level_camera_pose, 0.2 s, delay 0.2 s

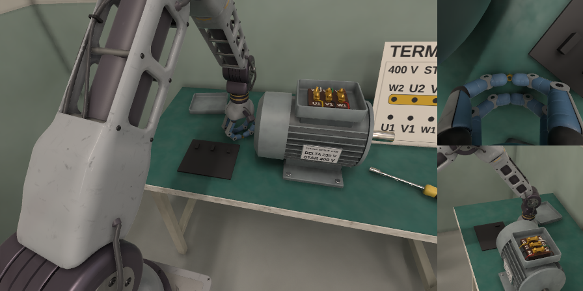R 37 538 629, 0 100 0, -92 0 -39, 6, tips 19 -11 130, 18 11 130, -18 6 130, -18 -7 130. Base. Camera 535, -5 68 73, 100 7 0
R509634407500600500408500461006t500500500i500500500m500500500r500500500 B500500500

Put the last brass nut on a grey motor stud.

R509634407500600500408500461000t500503499i500495498m500496498r500504498
